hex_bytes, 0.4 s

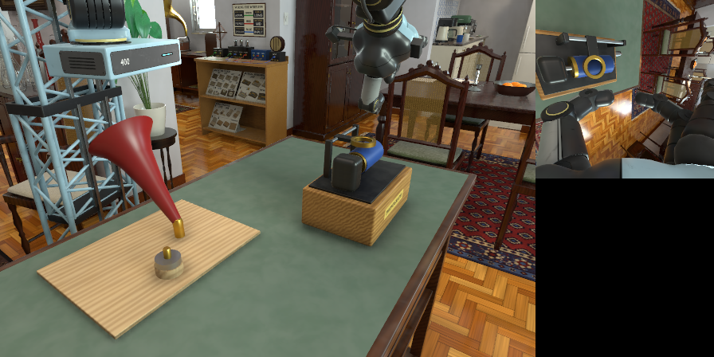R 235 142 743, 29 72 63, 48 -68 56, 32, tips 0 -29 158, 30 124 157, 0 26 160, -30 125 157. Base. Camera 446, 0 41 91, 100 1 0

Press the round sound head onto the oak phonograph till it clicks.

8996176C963E73EB08C9F800800800800800800800800800800800800800800800
